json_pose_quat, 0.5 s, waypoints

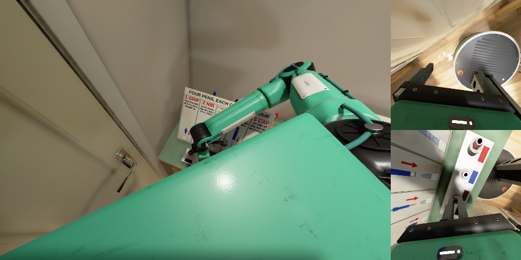R 347 -184 888, -3 -7 -100, -95 31 0, 11. L 130 289 646, 0 0 -100, 0 -100 0, 110. Base. Head -26 60. Camera 112 -29 1619, 45 -22 -87, -43 -90 0
{"right": {"position": [0.347, -0.184, 0.888], "rotation": [0.030, 0.585, -0.810, 0.019], "gripper": 0.011}, "left": {"position": [0.130, 0.289, 0.646], "rotation": [0.000, 1.000, 0.000, 0.001], "gripper": 0.110}, "base": [0.000, 0.000, 0.000], "head": [-0.450, 1.050]}

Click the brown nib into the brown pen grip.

{"right": {"position": [0.348, -0.184, 0.885], "rotation": [0.029, 0.586, -0.810, 0.019], "gripper": 0.000}}
